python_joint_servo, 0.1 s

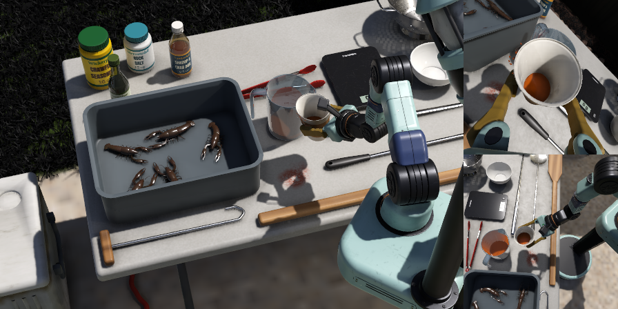R joints 51 57 123 -30 -54 -13, 372 -244 162, 75 -29 -59, -23 -96 18, 69. Torso joints 781. Camera -122 927 1617, 34 -52 -78, -86 -51 -3
arm.servo_j([0.891, 0.989, 2.153, -0.519, -0.939, -0.222])
arm.gripper.move(0.069)
torso.move(0.781)

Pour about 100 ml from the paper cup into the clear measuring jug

arm.servo_j([0.877, 1.143, 2.073, -0.676, -0.988, -0.144])
arm.gripper.move(0.067)
